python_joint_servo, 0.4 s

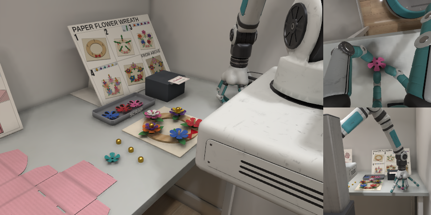R joints 54 43 111 0 26 -82, 344 -393 8, 0 0 -100, 88 47 0, 34, tips 0 -27 133, 113 -37 129, 14 20 133, -14 20 133, -113 -37 129. Torso joints 705. Base. Camera 16 496 442, 53 -72 -45, -80 -60 3
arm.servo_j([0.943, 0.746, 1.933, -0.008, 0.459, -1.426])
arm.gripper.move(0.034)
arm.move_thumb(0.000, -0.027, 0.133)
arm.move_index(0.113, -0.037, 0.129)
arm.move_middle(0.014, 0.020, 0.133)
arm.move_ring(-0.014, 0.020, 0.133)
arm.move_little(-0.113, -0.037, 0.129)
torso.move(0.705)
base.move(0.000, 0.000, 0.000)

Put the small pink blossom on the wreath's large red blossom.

arm.servo_j([0.943, 0.748, 1.933, -0.008, 0.458, -1.425])
arm.gripper.move(0.018)
arm.move_thumb(0.000, -0.023, 0.132)
arm.move_index(0.106, -0.034, 0.135)
arm.move_middle(0.013, 0.018, 0.131)
arm.move_ring(-0.013, 0.018, 0.131)
arm.move_little(-0.106, -0.034, 0.135)
